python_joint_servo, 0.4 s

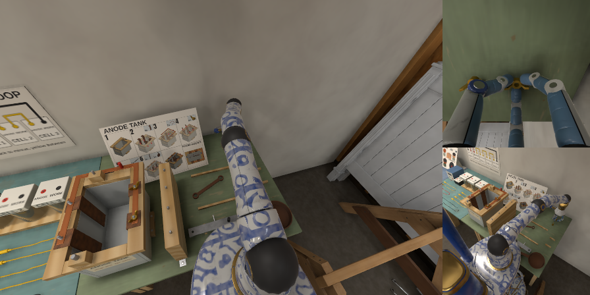R joints 3 78 -32 38 33 70 7, 692 -138 15, 0 0 -100, 87 -50 0, 16, tips 0 -14 147, 14 8 147, -15 9 147. Torso joints 530. Base. Camera 16 128 773, 64 -19 -74, -29 -96 0
arm.servo_j([0.050, 1.362, -0.552, 0.660, 0.584, 1.216, 0.117])
arm.gripper.move(0.016)
arm.move_thumb(0.000, -0.014, 0.147)
arm.move_index(0.014, 0.008, 0.147)
arm.move_middle(-0.015, 0.009, 0.147)
torso.move(0.530)
base.move(0.000, 0.000, 0.000)

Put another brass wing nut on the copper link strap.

arm.servo_j([0.051, 1.365, -0.552, 0.654, 0.584, 1.217, 0.118])
arm.gripper.move(0.000)
arm.move_thumb(0.000, -0.007, 0.144)
arm.move_index(0.005, 0.003, 0.144)
arm.move_middle(-0.007, 0.004, 0.143)
